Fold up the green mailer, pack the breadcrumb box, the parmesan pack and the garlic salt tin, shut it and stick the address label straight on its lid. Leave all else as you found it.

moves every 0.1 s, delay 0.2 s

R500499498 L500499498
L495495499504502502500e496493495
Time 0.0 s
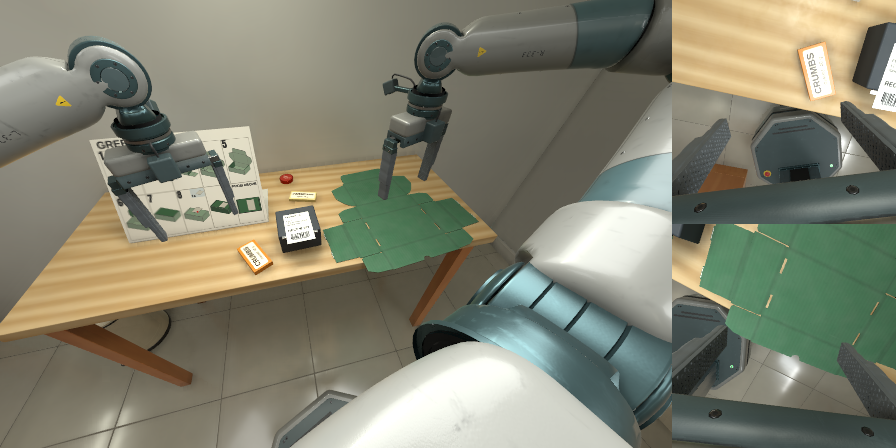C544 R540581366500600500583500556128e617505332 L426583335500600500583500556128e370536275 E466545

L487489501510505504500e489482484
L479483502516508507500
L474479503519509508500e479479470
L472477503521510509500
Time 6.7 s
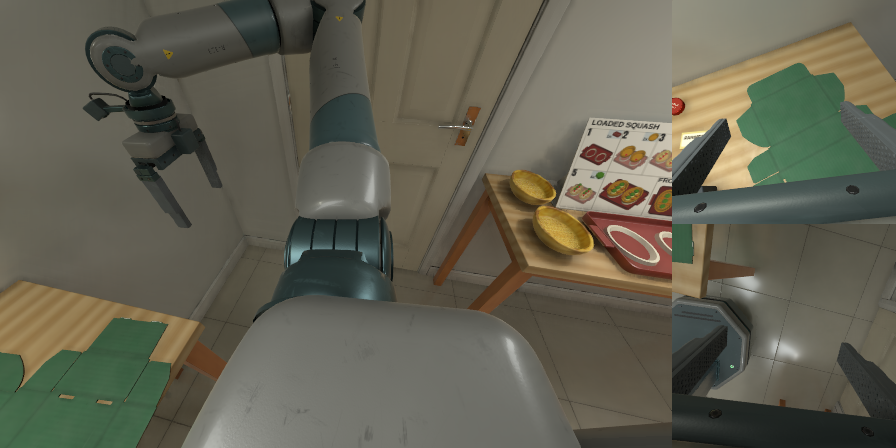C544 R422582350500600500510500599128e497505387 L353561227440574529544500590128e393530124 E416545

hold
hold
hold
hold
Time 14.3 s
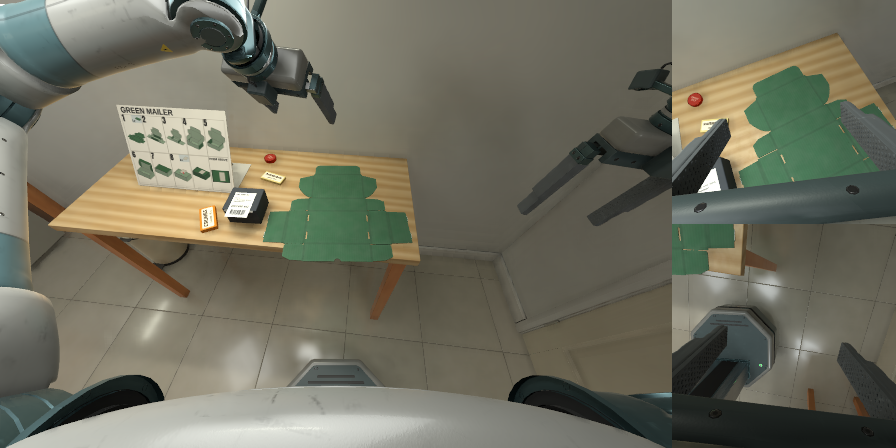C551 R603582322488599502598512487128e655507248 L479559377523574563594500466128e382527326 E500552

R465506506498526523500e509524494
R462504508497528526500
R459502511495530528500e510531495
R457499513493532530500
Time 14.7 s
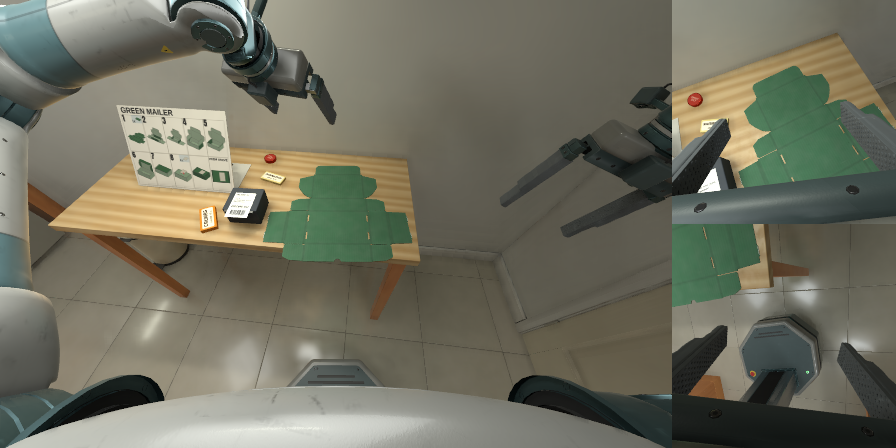C551 R593585324467594508586534461128e659516245 L479559377523574563594500466128e381528326 E500552

R457495516490533533500e509534497
R456491518487534535500
R457487520485535538500e508542498
R458484523481535540500
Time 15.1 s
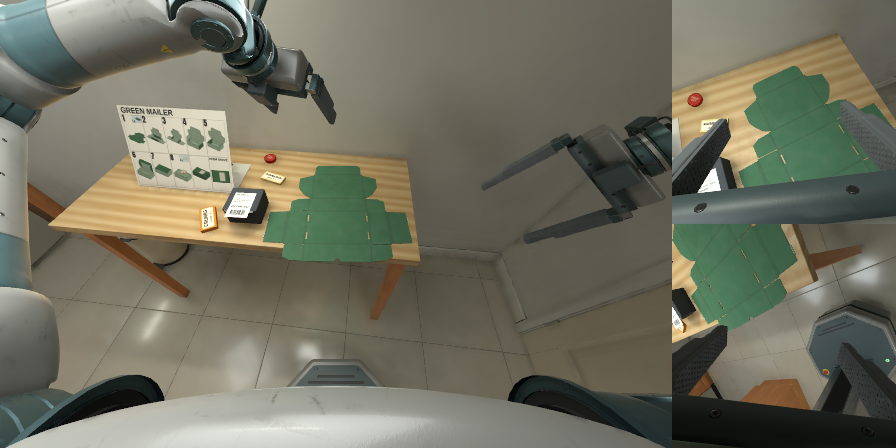C551 R580586328442580517553552433128e662526244 L479559377523574563594500466128e381528326 E500552

R460481525478535542500e506550502
R462479528474534544500
R465477530471534546500
R469476533468532548500e501554510
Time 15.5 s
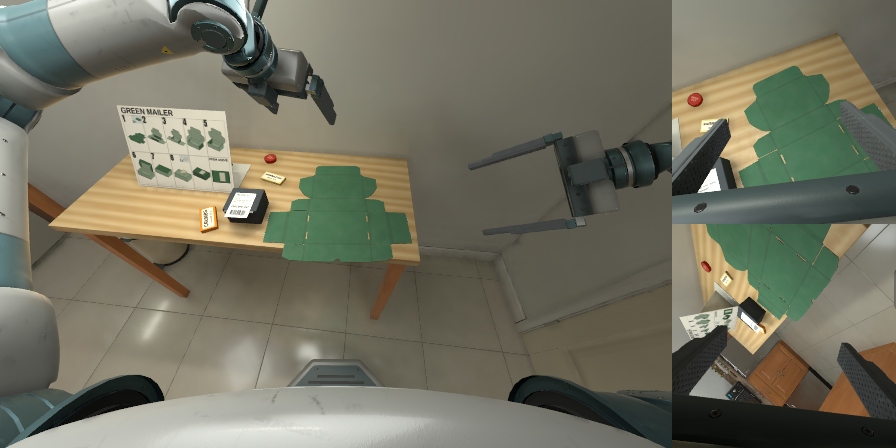C551 R567581336422555529501547412128e664539244 L479559377523574563594500466128e381528326 E500552

R473477534465530550500
R477479536462528551500e496555517
R479484537459526552500
R481488538457523553500
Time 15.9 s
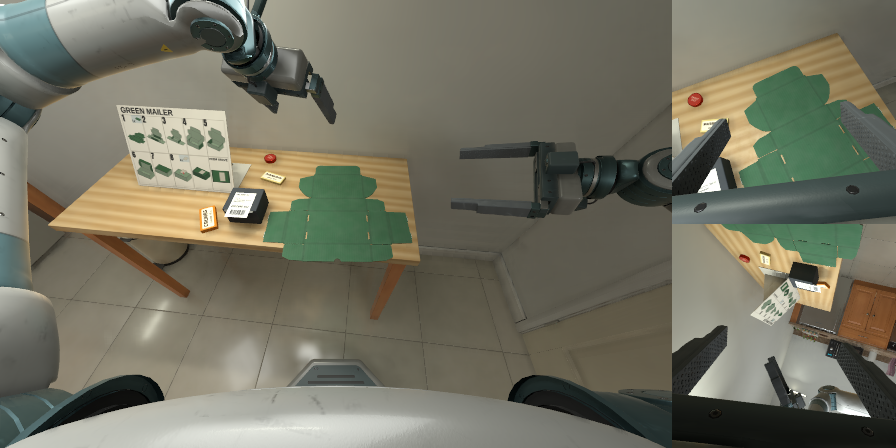C551 R559576345414529542459510409128e664552246 L479560377523574563594500466128e381528326 E500552

R482493539455521554500
R482500538454518554500
R481508536452516553500
R478516534451514552500e480544536
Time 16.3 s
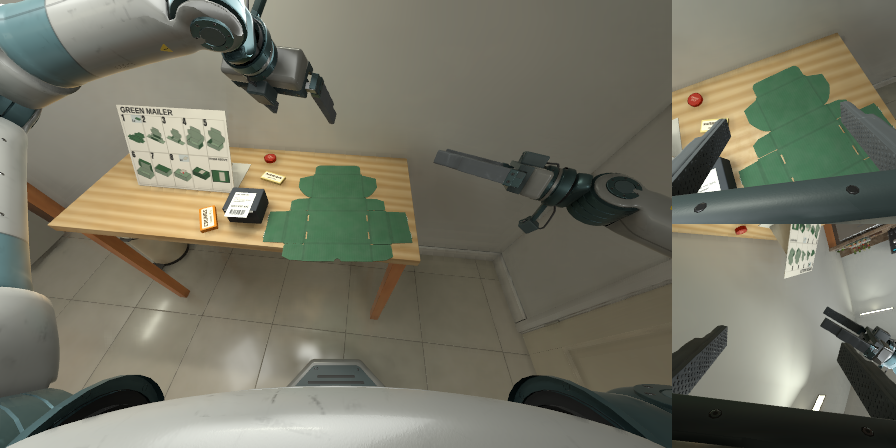C551 R553570357418504557450446432128e662567252 L479559377523574563594500466128e381527326 E500552

R475523531450513551500
R471530527450512549500e476536540
R467536522450511547500e474533542
R463542517450510544500e472529544
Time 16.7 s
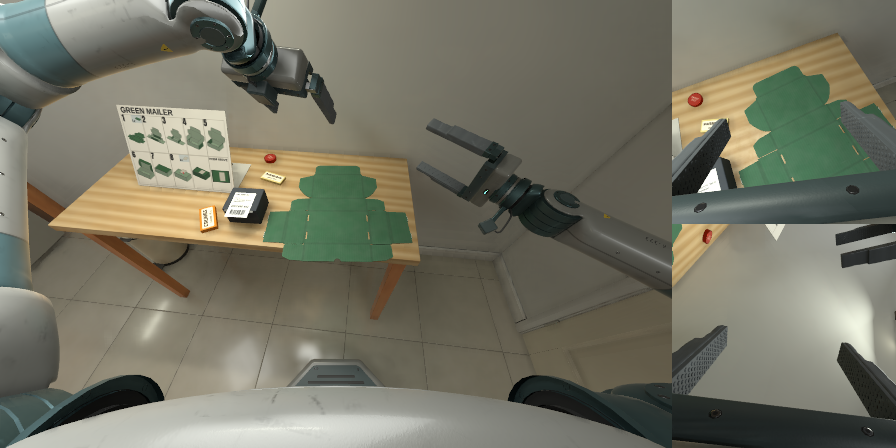C551 R546576369431494572494401486128e654585265 L479559377523574563594500466128e382528326 E500552

R459546510450510542500e470527545
R455549504451510539500e469523546
R453552497452510535500e467519546
R452553490453510531500e466515546
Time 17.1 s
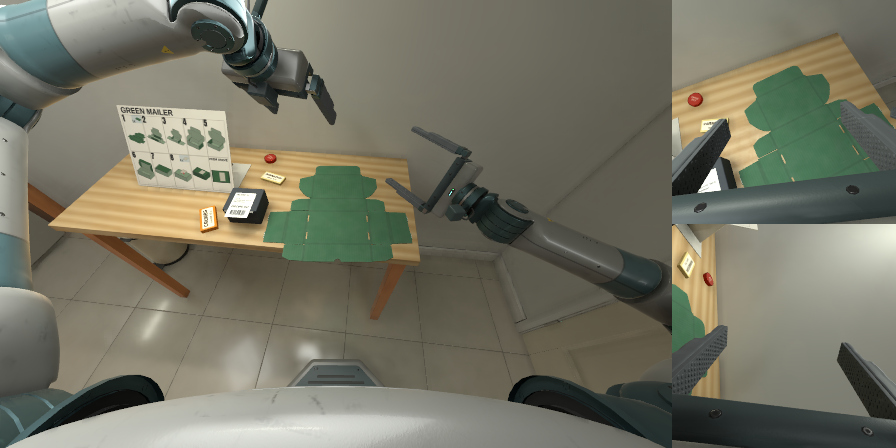C551 R535589375440504580542417536128e646594278 L479559377523574563594500466128e382528326 E500552

R452553484454511527500e465512545
R454553478456511523500e465508544
R456551472458512519500e465505543
R461550468460513516500e465502542 L499499498
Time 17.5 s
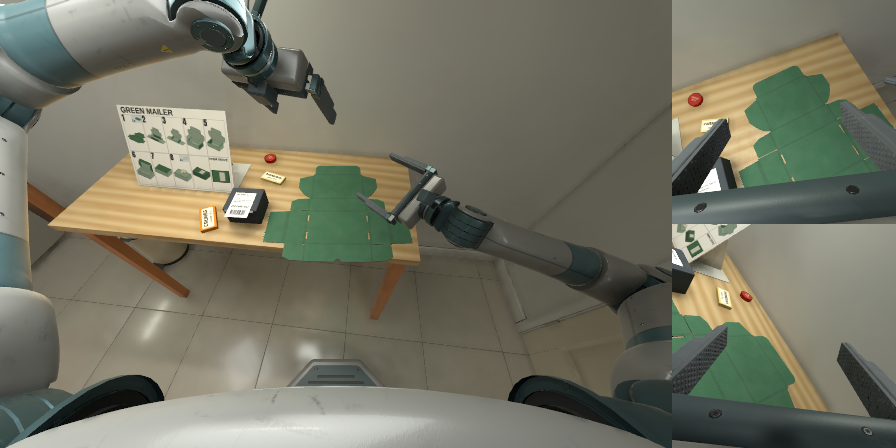C551 R521605373444525579569462561128e635599291 L479559377523574563594500466128e382527326 E500552

R465547465463513512500e465500540
R470544463466514509500e466498538
R476540462469514506500e466496536
R481537462472514503500e467494534
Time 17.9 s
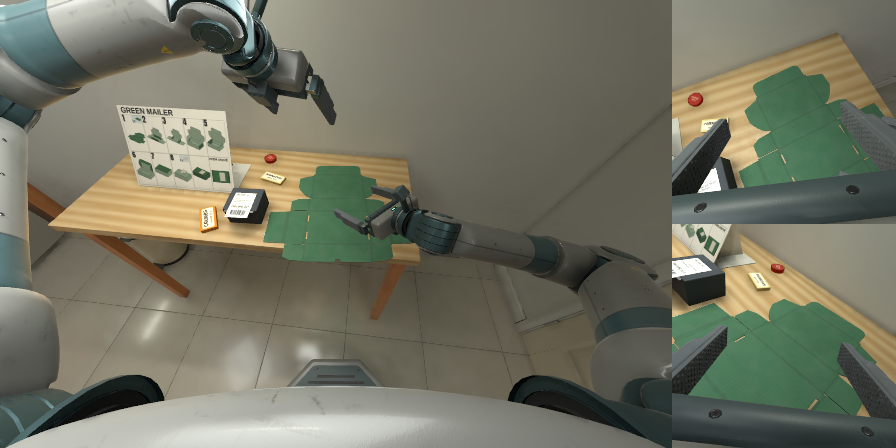C551 R509621363448548571581501558128e625600303 L479559376523574563594500466128e382527326 E500552

R487533464475513501500e469493532
R491529465478513499500e470492529
R495526467480513497500e472491526
R498522469483513496500e473491524
